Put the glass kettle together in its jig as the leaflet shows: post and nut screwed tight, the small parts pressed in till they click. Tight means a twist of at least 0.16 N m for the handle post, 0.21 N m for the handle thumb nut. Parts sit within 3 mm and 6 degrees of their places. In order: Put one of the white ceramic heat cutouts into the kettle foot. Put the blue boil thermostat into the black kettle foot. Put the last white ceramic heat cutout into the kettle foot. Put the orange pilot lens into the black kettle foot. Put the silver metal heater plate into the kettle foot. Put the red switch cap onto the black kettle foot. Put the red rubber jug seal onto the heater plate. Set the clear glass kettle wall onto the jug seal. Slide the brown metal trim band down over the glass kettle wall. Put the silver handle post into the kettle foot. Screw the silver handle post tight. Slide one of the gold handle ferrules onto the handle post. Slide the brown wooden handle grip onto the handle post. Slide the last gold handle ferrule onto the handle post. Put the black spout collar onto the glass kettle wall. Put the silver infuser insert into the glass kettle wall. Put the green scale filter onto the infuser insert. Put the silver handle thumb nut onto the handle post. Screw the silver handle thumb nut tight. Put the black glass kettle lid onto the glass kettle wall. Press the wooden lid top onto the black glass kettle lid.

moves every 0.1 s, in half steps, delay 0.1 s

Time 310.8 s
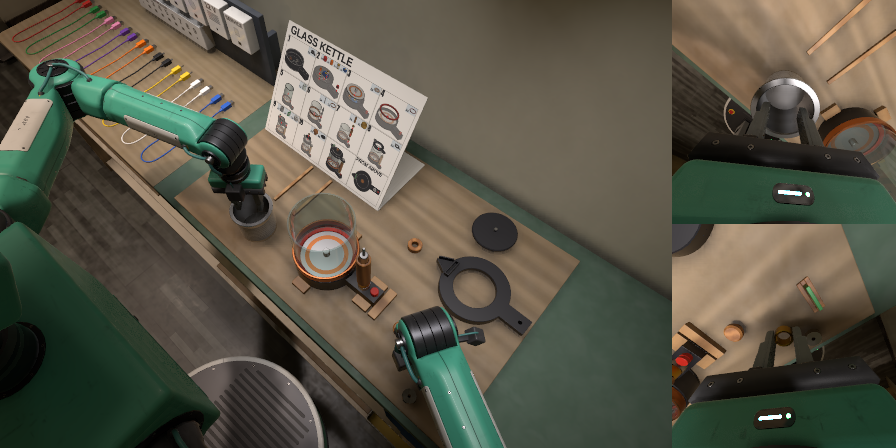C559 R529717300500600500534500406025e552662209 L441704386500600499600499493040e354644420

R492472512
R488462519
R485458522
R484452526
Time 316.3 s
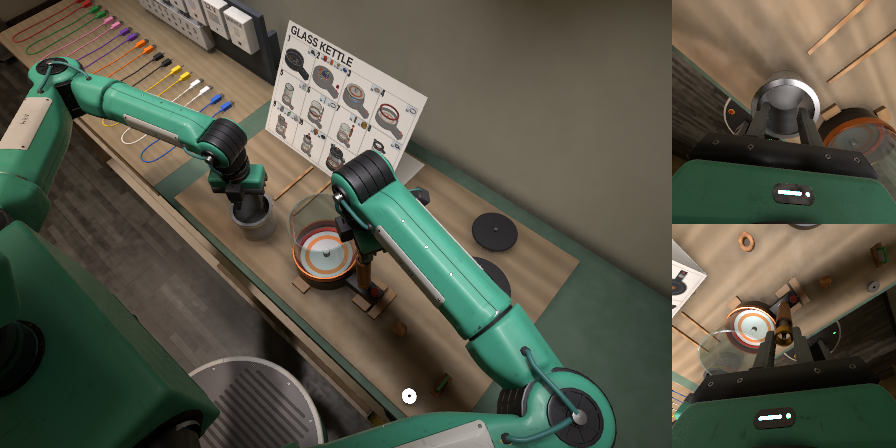C559 R506679343500600500534500406025e558636266 L441704386501600499600499493040e354643420

R499508499
R499508499
R500508497
R500508497
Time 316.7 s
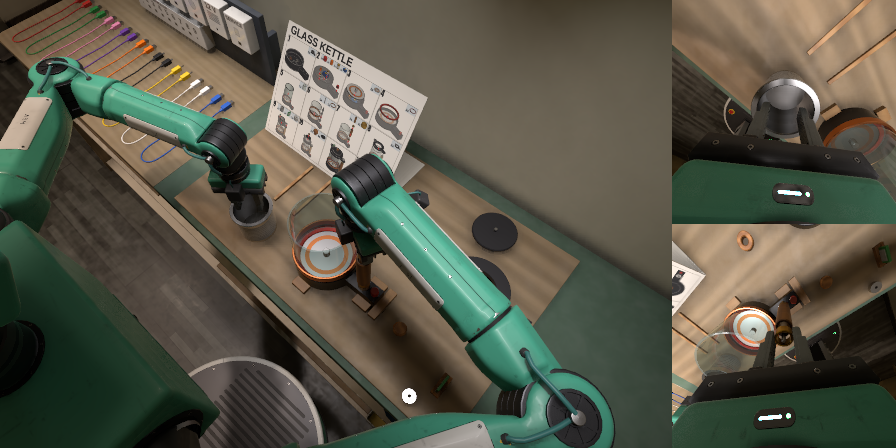C559 R505681343500600500534500406025e558637266 L441704386501600499600499493040e354643420

R499508499
R499508499
R499508499
R500508497
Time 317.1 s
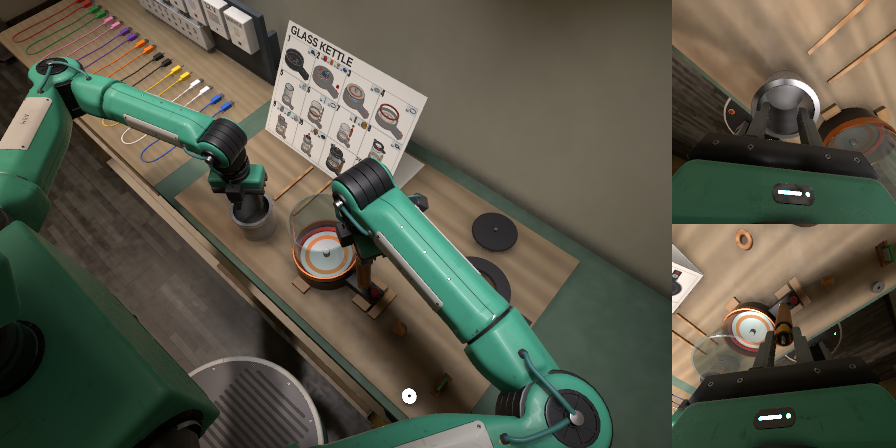C559 R505683343500600500534500406025e558638266 L441704386501600499600499493040e354643420

R500508497
R499508499
R499506499
R499504499
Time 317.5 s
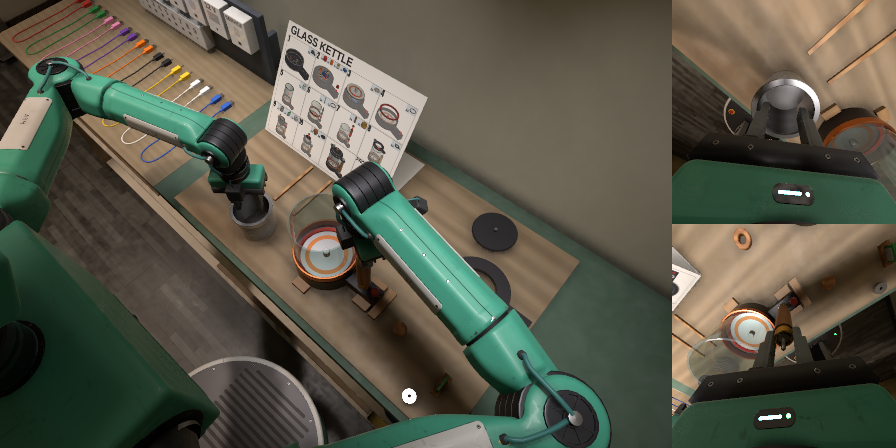C559 R505685343500600500534500406025e558640266 L441704386501600499600499493040e354643420

R500502497
R500502497
R500502497
R500502497
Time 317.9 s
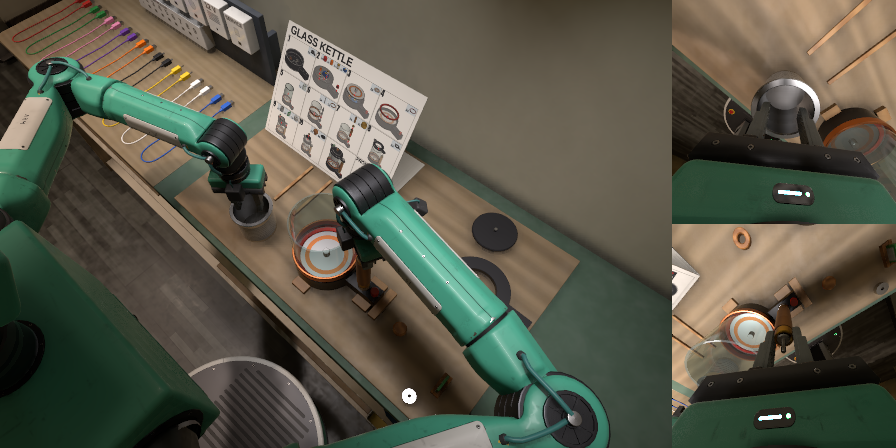C559 R506686343500600500534500406025e558640266 L441704386501600499600499493040e354643420

hold
R500504497
hold
R500498497
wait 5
R499498499500500500514
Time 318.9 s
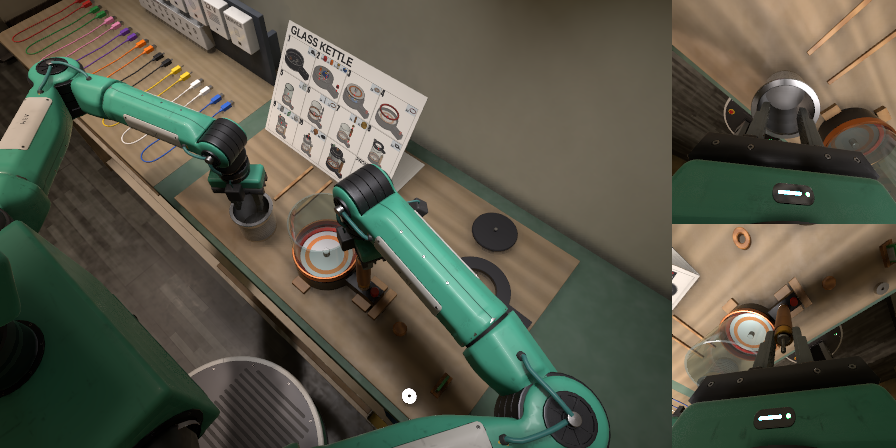C559 R506686343500600500534500406025e558640266 L441704386501600499600499493040e354643420

R499498499500500500512
hold
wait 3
R500496497
R500492497500500500504
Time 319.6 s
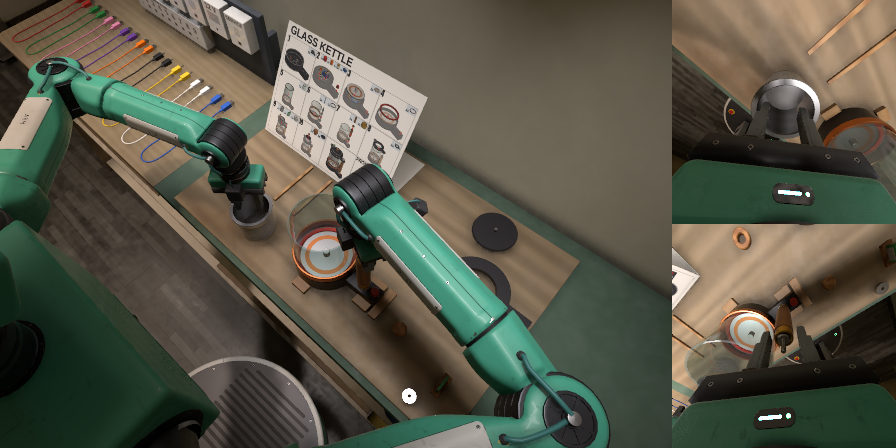C559 R506686343500600500534500406037e558640266 L441704386501600499600499493040e354643420

R500484500
R500476500500500500497
R499468499
R499464499
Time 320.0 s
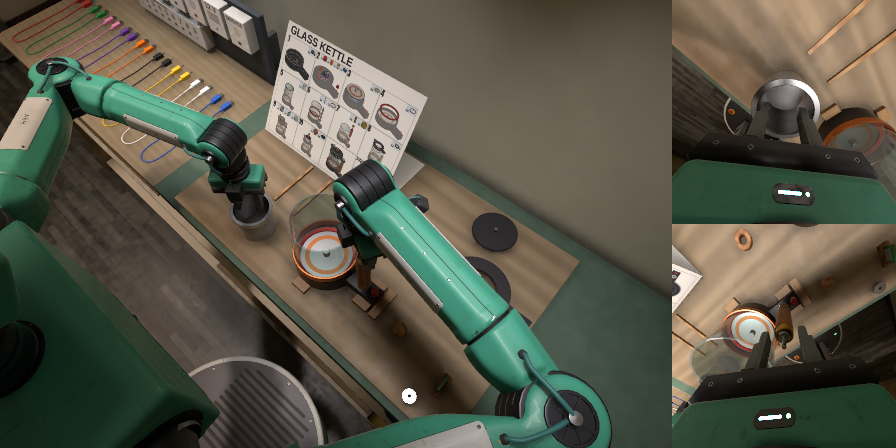C559 R506682343500600500534500406039e558638266 L441704386501600499600499493040e354643420

R499462499
R500464497
R507468496500498500500
R520474497501496499505
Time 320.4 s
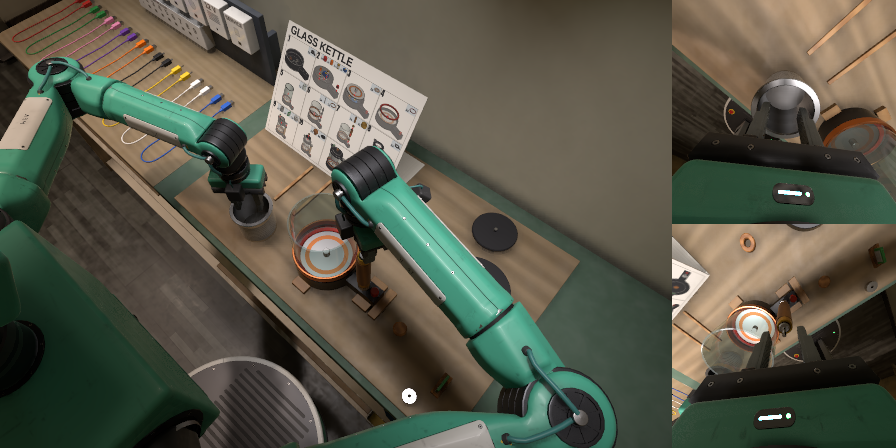C559 R506675343500600500534500406039e558634267 L441704386501600499600499493040e354643420

R541486495500492500500
R562498493500486500503
R579510492500484500500
R589518493500482500503
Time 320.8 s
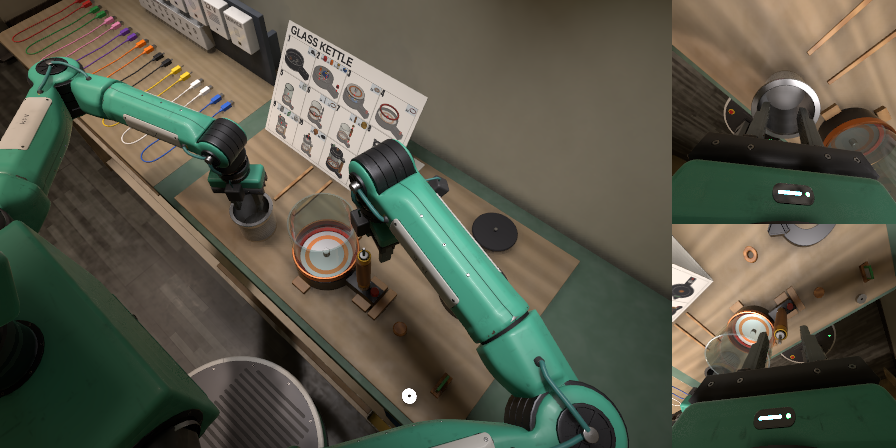C559 R516673342500600500541500409047e559634260 L441704386501600499600499493040e354643420

R589526493500480500500
R583532493501482499500
R575542496500484497500
R569554499499484499500
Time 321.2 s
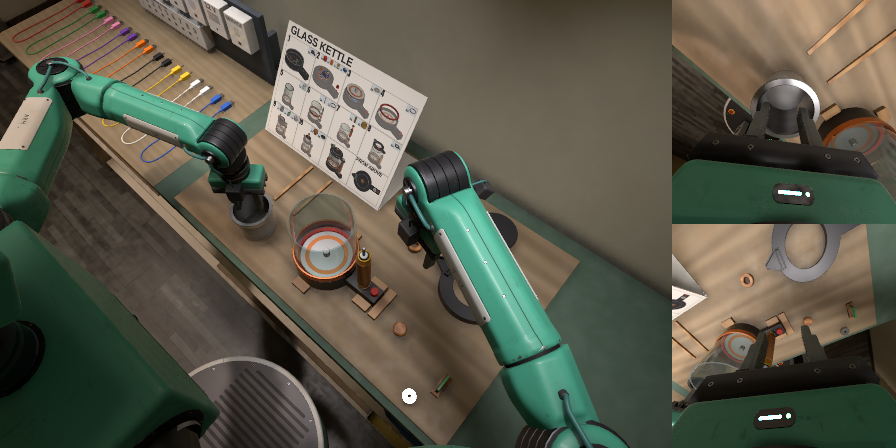C559 R535679341500600500553500415050e560638252 L441704386501600499600499493040e354643420

R565564501501484499500
R561568497501486499500
R561570497501486499500e500520489
R561568497501484499500
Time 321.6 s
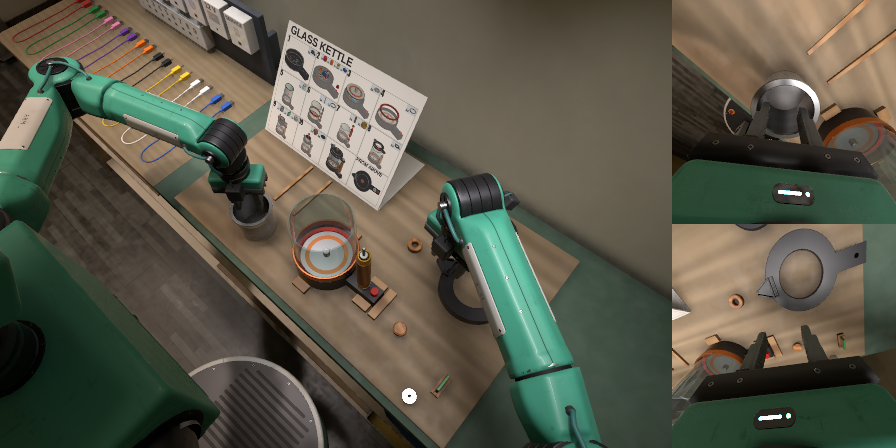C559 R549693341500600500562500422050e560643248 L441704386501600499600499493040e354643420

R559568498500486500500
R555566500500488500500
R544560500501488499500
R531550499501492499500
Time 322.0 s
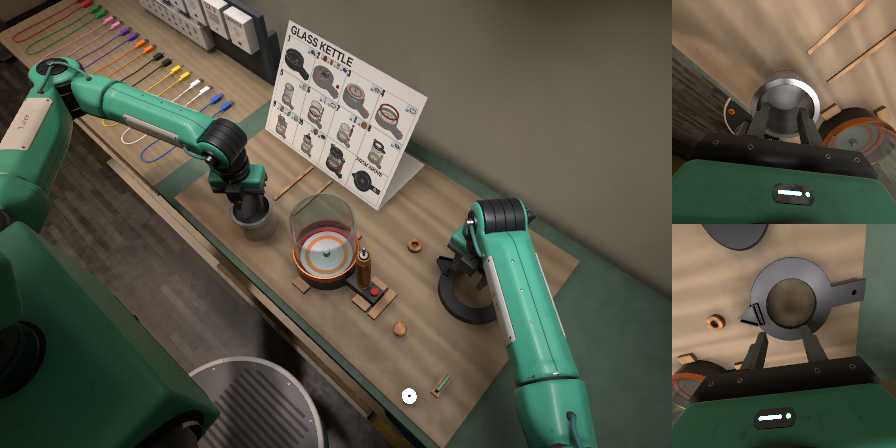C559 R561708341500600500570500429050e560648248 L441704386500600499600499493040e354643420

R517540500501496499500
R506534500
R500530500
R500528500
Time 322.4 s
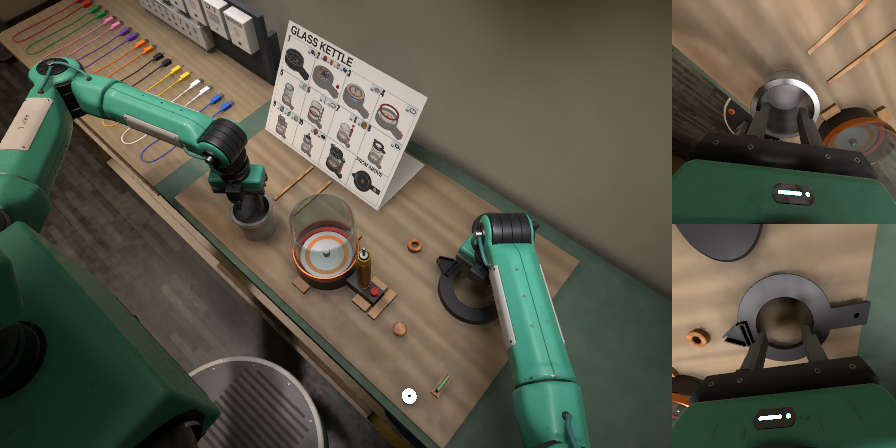C559 R565717341500600500572500431050e559651248 L441704386500600499600499493040e354643420

R499526499
R499520499
R499512499
R499506499
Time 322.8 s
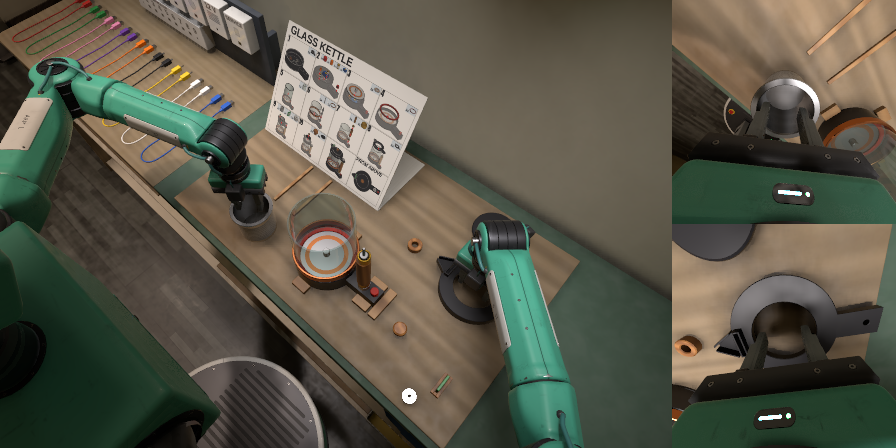C559 R565723341500600500572500431050e559653249 L441704386500600499600499493040e354643420

R499502499
R499500499
hold
hold
hold
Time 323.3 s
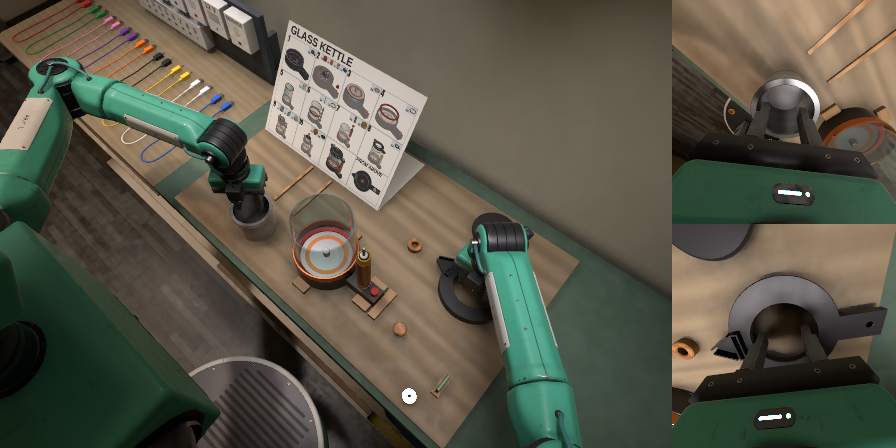C559 R565723341500600501572500431050e559653249 L441704386500600499600499493040e354643420

R499500499
R499502499
R500504500
R500504500
hold
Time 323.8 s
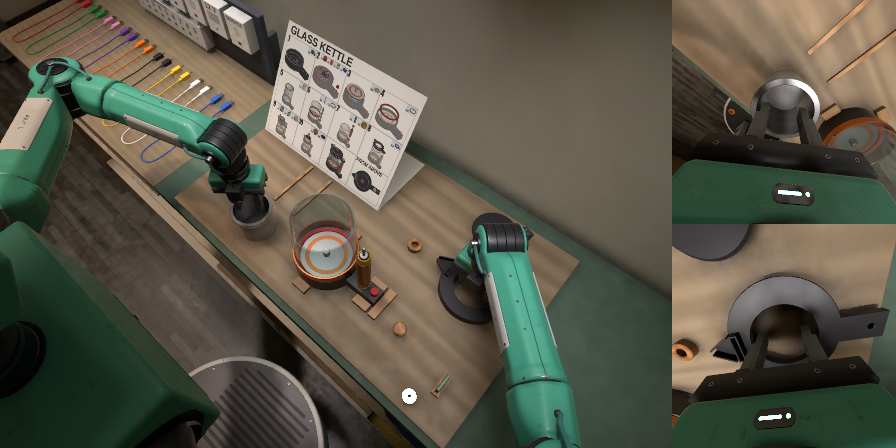C559 R565724341500600501572500431050e559654249 L441704386500600499600499493040e354643420

R499502499
hold
hold
hold
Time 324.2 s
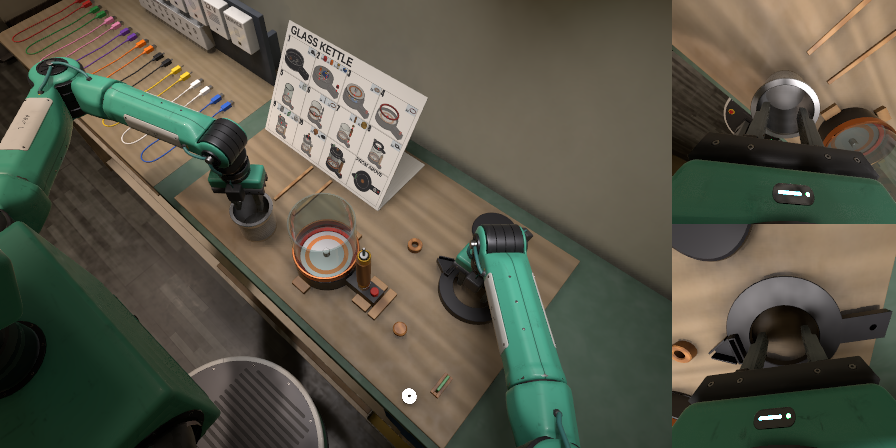C559 R565725341500600501572500431050e559654249 L441704386500600499600499493040e354643420

hold
hold
hold
hold
R499496499500500500530
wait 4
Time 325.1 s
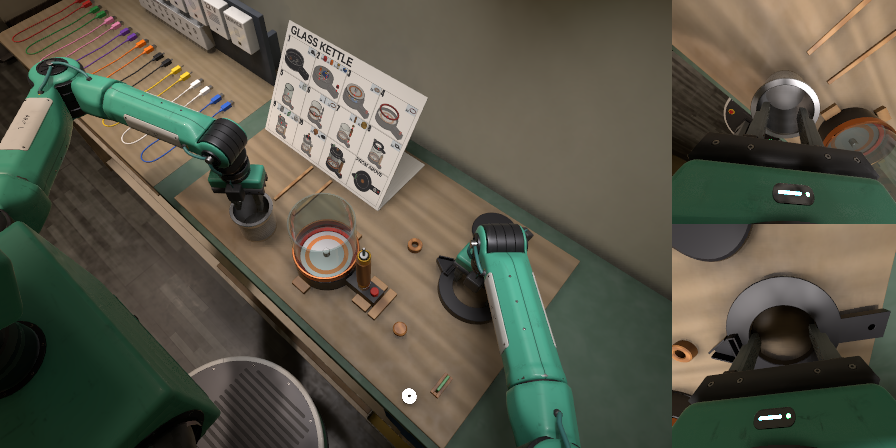C559 R565725341500600500572500431073e559654249 L441704386500600499600499493040e354643420

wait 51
R499496499
R497492500
R497486500
R497482500
R499482499
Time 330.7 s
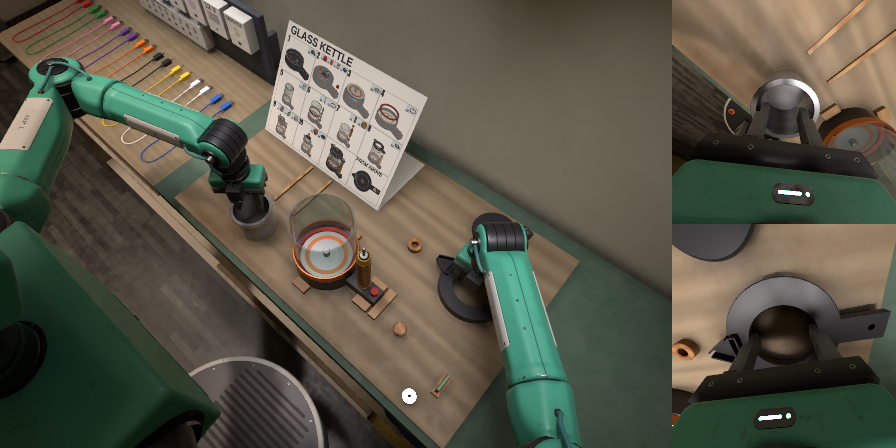C559 R565723341500600500572500431073e559653249 L441704386500600499600499493040e354643420

R500482497
R500482497
R499484499
R499486499
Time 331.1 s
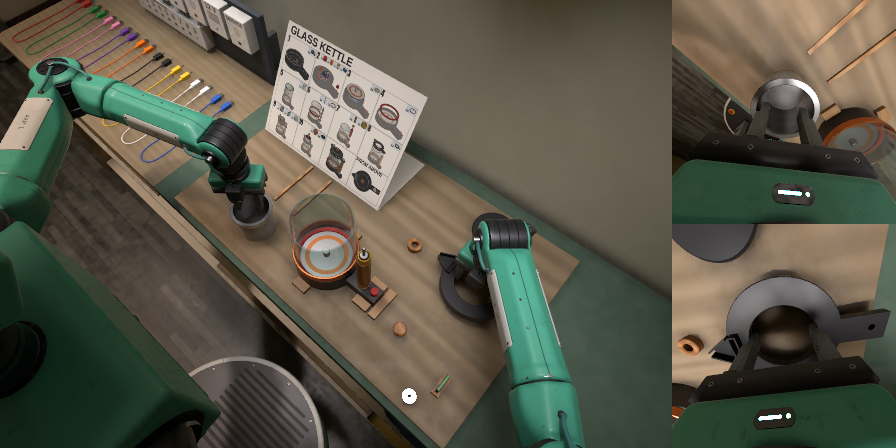C559 R565720341500600501572500431073e559652248 L441704386500600499600499493040e354643420

R499488499
hold
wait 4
R497496500
hold
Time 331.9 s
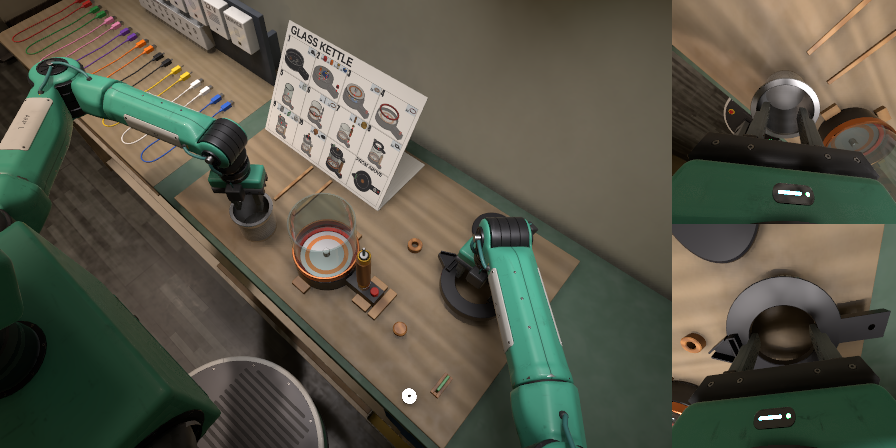C559 R565719341500600500572500431073e559652248 L441704386500600499600499493040e354643420

hold
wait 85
R497492500
R497486500
R493478502
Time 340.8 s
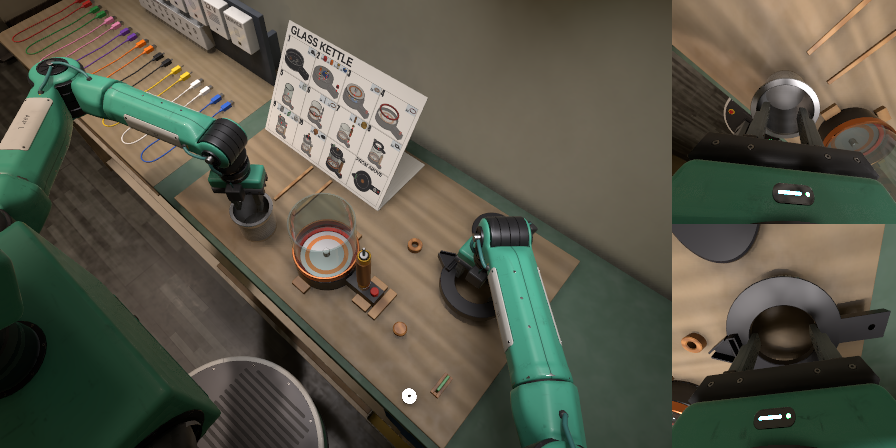C559 R565718342500600500572500431073e559651249 L441704386500600499600499493040e354643420

R492468503
R489456503
R487448505
R483442506
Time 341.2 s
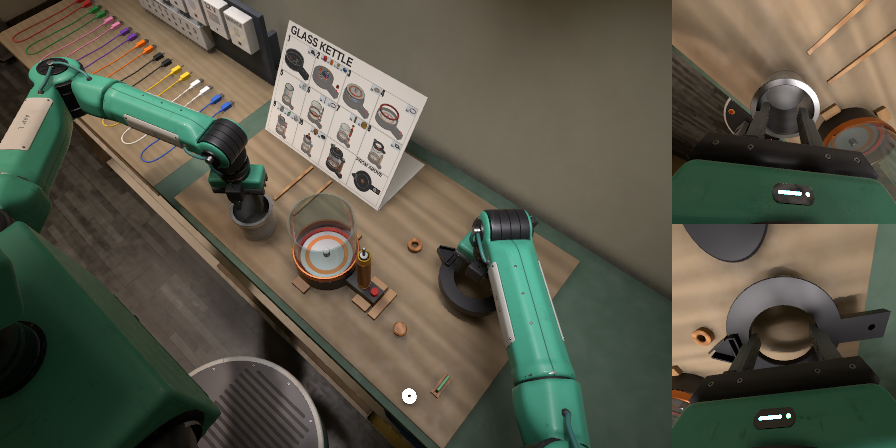C559 R563711342500600501572500431073e560648249 L441704386500600499600499493040e354643420

R480442506
R483442506
R483442506
R483442506
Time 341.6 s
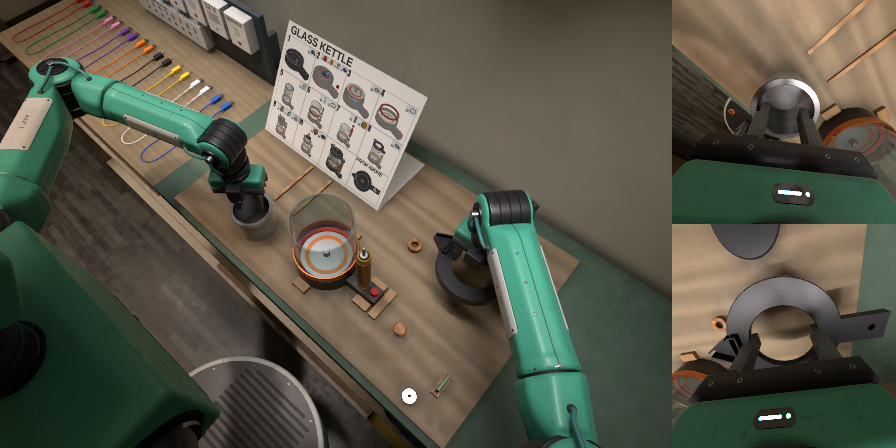C559 R560699344500600500572500431073e560644250 L441704386500600499600499493040e354643420

R483446509
R480448509
R476450511
R469454512500498500500
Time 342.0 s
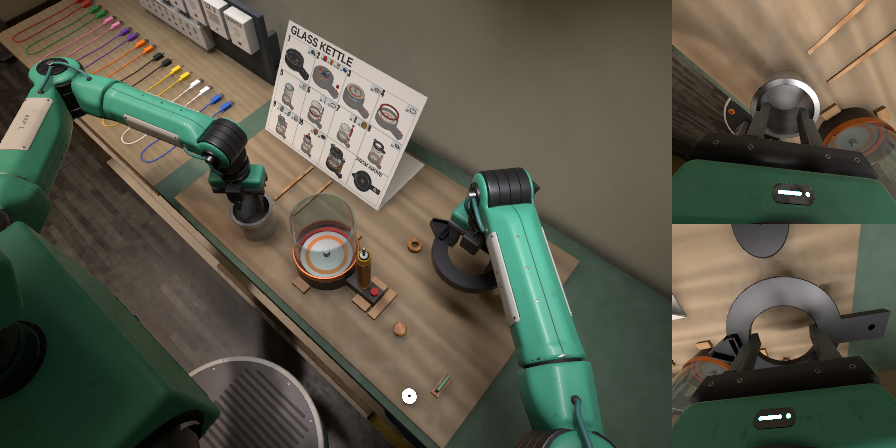C559 R556689346500600500572500431073e560640253 L441704386500600499600499493040e354643420

R462456514e497478527
R457460514500498500500
R454462514
R452466515
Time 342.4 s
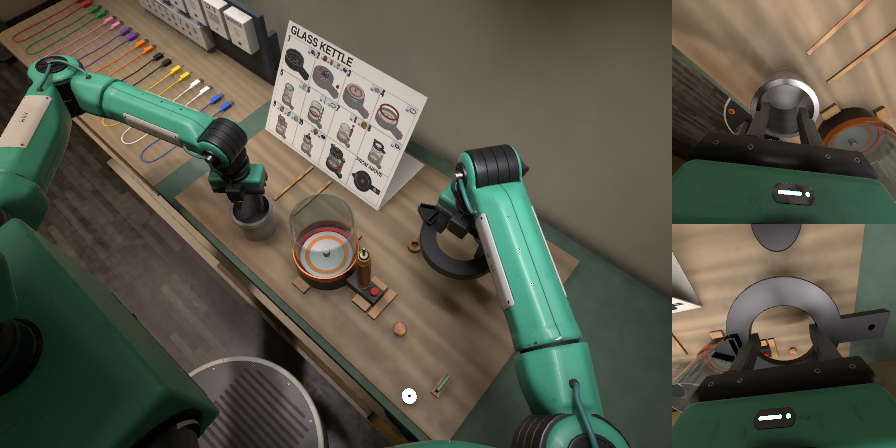C559 R549680349500600501573500432073e560636258 L441704386500600499600499493040e354642420

R454464517500498500500
R452468515
R452472513
R449478513
